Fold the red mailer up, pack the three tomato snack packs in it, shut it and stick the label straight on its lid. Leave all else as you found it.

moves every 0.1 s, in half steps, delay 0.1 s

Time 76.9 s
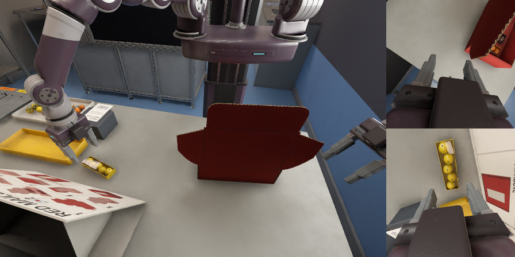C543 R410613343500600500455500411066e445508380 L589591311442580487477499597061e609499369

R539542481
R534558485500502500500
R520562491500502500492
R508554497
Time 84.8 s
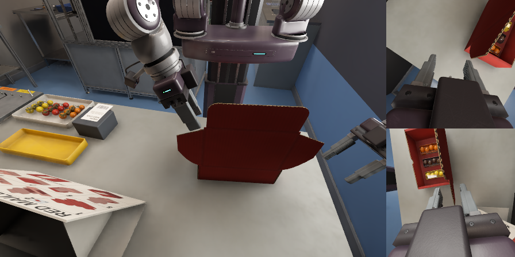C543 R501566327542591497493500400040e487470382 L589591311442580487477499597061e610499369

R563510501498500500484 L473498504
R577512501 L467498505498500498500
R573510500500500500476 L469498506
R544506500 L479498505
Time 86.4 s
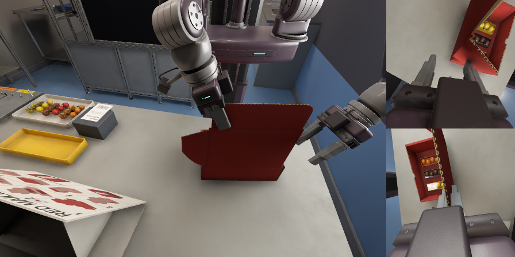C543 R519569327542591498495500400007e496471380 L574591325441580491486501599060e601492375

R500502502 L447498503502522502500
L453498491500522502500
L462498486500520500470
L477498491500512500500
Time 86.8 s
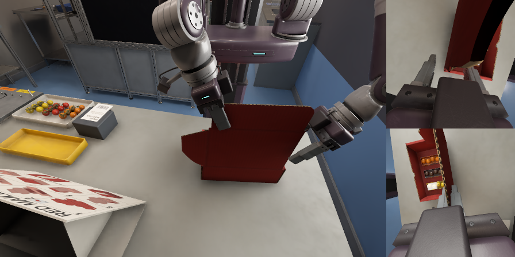C543 R518569327542591497494500400006e496471381 L563591326441581502502500600061e595494372

hold
hold
L495498503499500496469
L495500503499500496500
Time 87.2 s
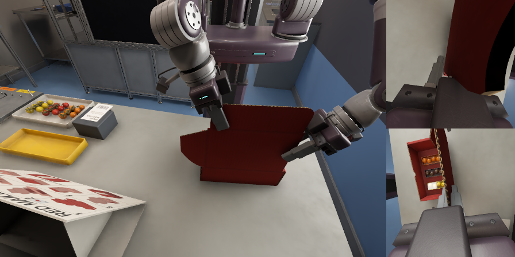C543 R518569326542591496493499400006e496471381 L561591324439579505508499600031e594496370

hold
L496500501
hold
hold
L495500503499498494526
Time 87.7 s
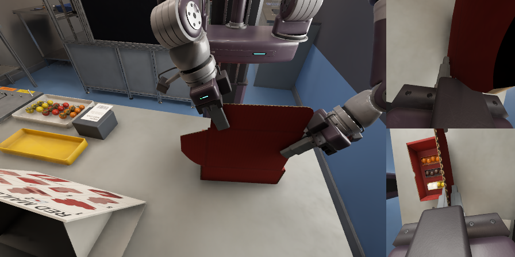C543 R518569327542591497493500400006e496471381 L561591324439579505508500600009e595496370

L501500510
L510500516
Re503506496 L535498507e517490496
Re500506498 L560494492499500496505e531488484
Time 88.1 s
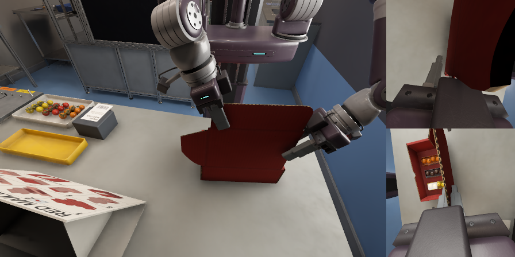C543 R518569327542591497494500400007e496471381 L562591326439579505508500600035e595495371

Re500506498 L548474489499500494500e522472487
R502502502500500500523e500506498 L519452493499500492500e502454502
L500438498499500492500
R489500505500502500540 L498434502499500492500
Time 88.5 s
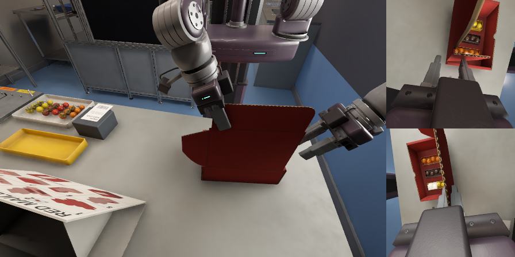C543 R519569326542591497493500400014e496471381 L570586324442582504508500600040e599489370

R443488506500502500530 L498434500499500492500
R396482505498502498500 L498436500501500492500
R376498494499510494500 L490440501501500492500
R378522479497518490500 L480448501499500492500
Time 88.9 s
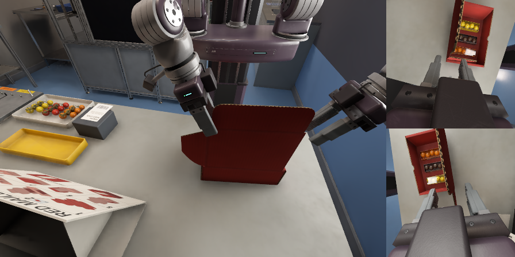C543 R507568327543590496492500400059e490471382 L570572324447585504508500600040e597478374

R387546468494524485500 L464472501499500492500
R404564462492528483500 L449498503501502492500
R437592471494530483500 L443512506501502492500
R478606485498530486500 L445514506499500494484
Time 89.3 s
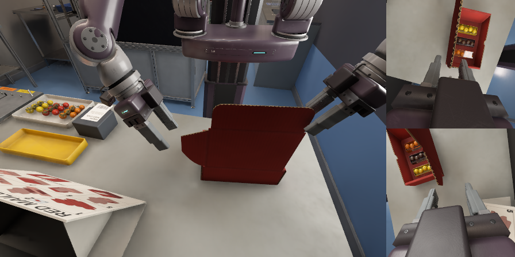C543 R483577321551585486476499403059e473482378 L562566324453588504508500600040e591473377

R523570495499520492500 L457512506499500496500
R551522499 L471508506499500496474
R540500502 L487502506
R516498502
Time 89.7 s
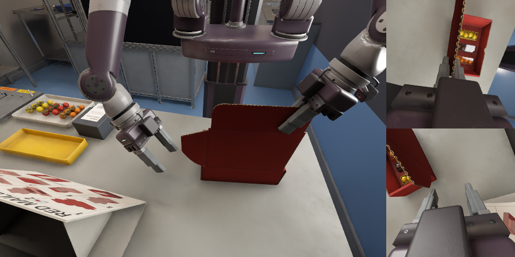C543 R485592318555581478462500407059e471493374 L552569324457590504508500600007e585474377

hold
hold
hold
hold
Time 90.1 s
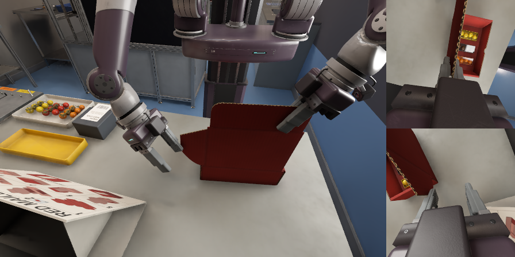C543 R487592318554581478462500407059e472493374 L552569325457590503508500600007e584474377

hold
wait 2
R504498503
hold
hold
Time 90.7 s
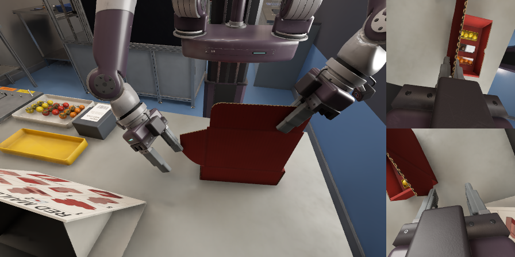C543 R487592318554581478462500407059e472493374 L551569325457590503508500600007e584474377

R502496502
hold
hold
R515500524500502500500
R528500546
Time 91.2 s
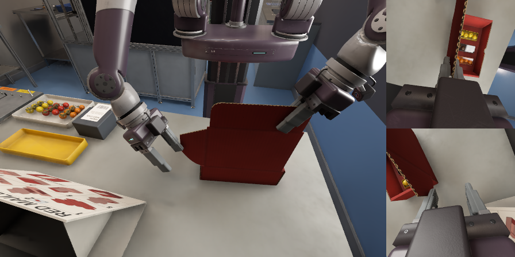C543 R487592318554581478462500407059e473493374 L551569325457590503508500600007e584474377

R531498553
R532498545500498500500
R539498536502492500500
R545498527502488498500
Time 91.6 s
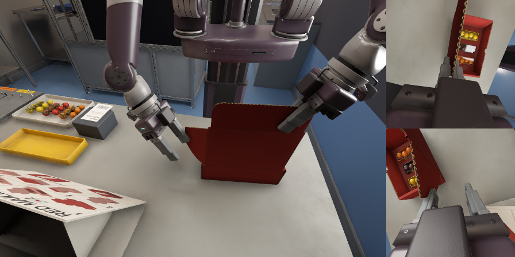C543 R492592328554581477462499407059e475488378 L552568325458591503508500600007e585474377

R548500517502486498500
R551500511500484498500
R552498501500480498500
R551498493500478500500
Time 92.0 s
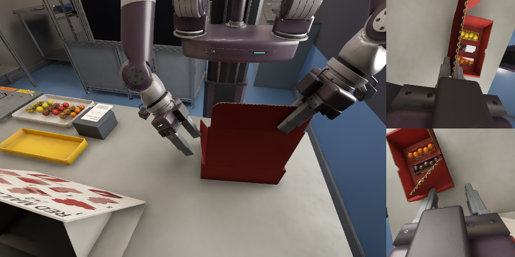C543 R502592332556581484473500404059e480487378 L552569325457590503508500600007e584474377

R544498486500478500500
R537498483500480498500
R522500489500488498500
hold
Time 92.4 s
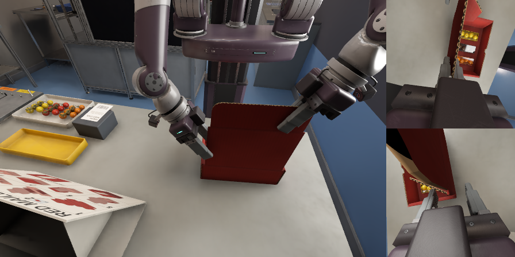C543 R512592329558581494490500401060e486490373 L552569325457590503508500600007e584474377

R502498502498500500500
R500498502498502500470
hold
hold
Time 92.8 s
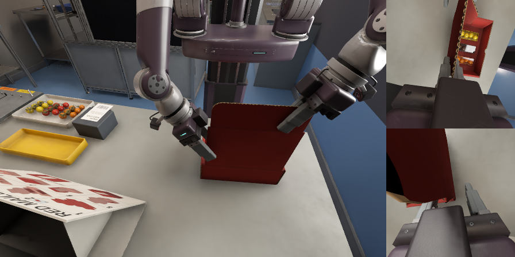C543 R513592328558581495491500400053e486490373 L552569325457590503508500600007e584474377

hold
R500498500500500500470
hold
hold
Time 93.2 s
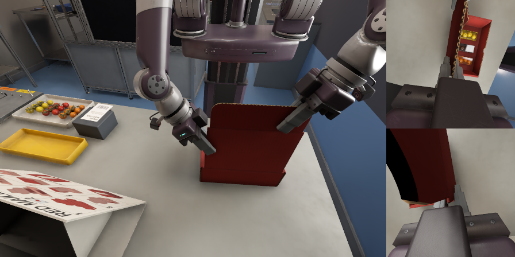C543 R512592328559581495491500400008e486490373 L552569325457590503508500600007e584474377

hold
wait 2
L502500502500498500511
hold
hold
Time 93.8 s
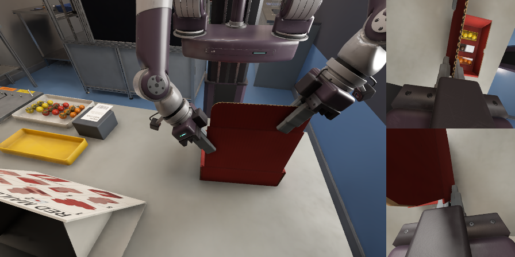C543 R513592328559581495491500400007e486490373 L552569325457590504508500600019e584474377

L500498502
L502470502
L504422503
L500408502500494502500
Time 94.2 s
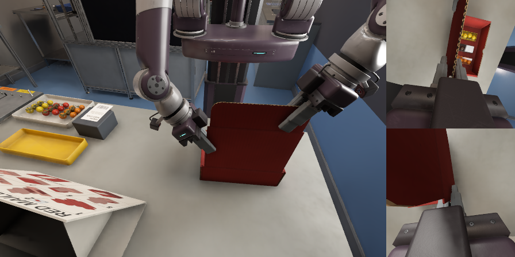C543 R513592328559581495491500400007e486490373 L552564325457590503507500600018e585473378

L490436501501480504500
L484462500501470506500
L484470498499468508500
L476478484499476506500
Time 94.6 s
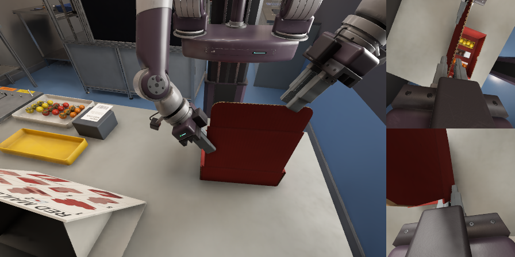C543 R513592328559581495491500400007e486490373 L549551324454589496491500600018e585465385

L463492460
L455518459500488500500
L460544486500470500500
Re500502502 L473544516500472500512e481498503
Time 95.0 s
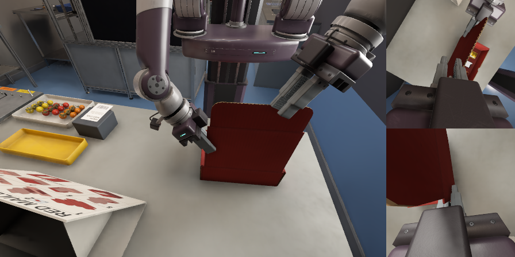C543 R513592328559581495491501400007e486490373 L541553317454588490478499597018e582467382

L493522537498492502500
L503510539498510502529
L505516533500518500500
L504526527502518500515
